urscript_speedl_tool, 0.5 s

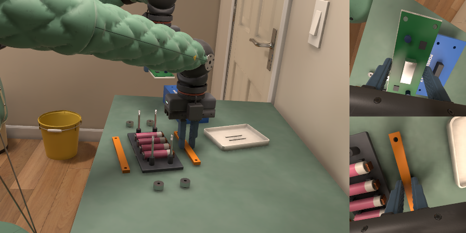R 56 397 816, 0 100 1, 96 0 27, 15. L -32 283 1076, 0 100 0, 96 1 29, 57. Camera 416, 3 38 93, 100 -7 0

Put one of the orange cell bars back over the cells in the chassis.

speedl(in_tool([-0.002, -0.001, -0.052, 0.00, 0.00, 0.00]), a=5) # right
rq_move(233) # right
speedl(in_tool([0.000, 0.000, 0.000, 0.00, 0.00, 0.00]), a=5) # left
rq_move(128) # left
